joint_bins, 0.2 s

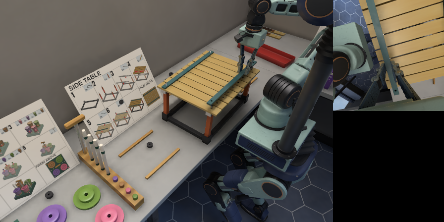R joints 106 58 141 133 -32 96 -45, 223 -44 250, 0 1 -100, 100 4 0, 19. Torso joints 275. Base. Camera -172 908 880, 49 -55 -67, -75 -67 0

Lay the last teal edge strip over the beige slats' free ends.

128 129 128 129 128 127 128 0 128 128 128 128
